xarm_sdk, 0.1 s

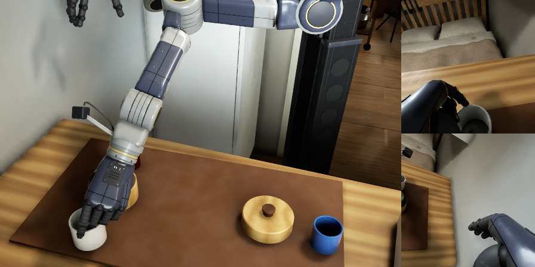R 555 10 310, 2 7 -100, 90 44 5, 96, tips 15 -12 123, 21 106 124, 4 106 125, -13 107 122, -28 104 102. L 647 439 70, 41 -13 -90, -31 -95 0, 40, tips 15 -9 125, 15 -85 126, 6 -44 71, -10 -40 63, -21 -39 56. Camera 583 1025 676, -22 -78 -59, -96 27 0
right.set_servo_cartesian([555.2, 9.5, 309.6, 177.1, -3.1, 116.3])
right.set_gripper_position(850)
right.move_thumb(14.9, -11.9, 123.1)
right.move_index(21.1, 105.6, 124.2)
right.move_middle(3.9, 106.2, 125.3)
right.move_ring(-12.6, 106.7, 121.6)
right.move_little(-28.2, 104.4, 102.2)
left.set_servo_cartesian([647.4, 439.2, 70.0, -179.9, -25.8, -18.0])
left.set_gripper_position(354)
left.move_thumb(15.1, -9.4, 124.6)
left.move_index(15.2, -85.0, 125.5)
left.move_middle(6.2, -43.7, 71.3)
left.move_ring(-9.9, -40.5, 63.0)
left.move_little(-20.9, -39.4, 56.4)

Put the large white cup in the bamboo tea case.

right.set_servo_cartesian([555.2, 9.6, 309.6, 177.1, -3.1, 116.3])
left.set_servo_cartesian([647.1, 439.1, 81.8, -179.9, -25.8, -18.0])
left.set_gripper_position(218)
left.move_thumb(16.2, -24.0, 123.7)
left.move_index(16.1, -70.4, 124.2)
left.move_middle(6.2, -43.7, 68.3)
left.move_ring(-10.0, -40.5, 61.0)
left.move_little(-20.5, -39.9, 54.4)
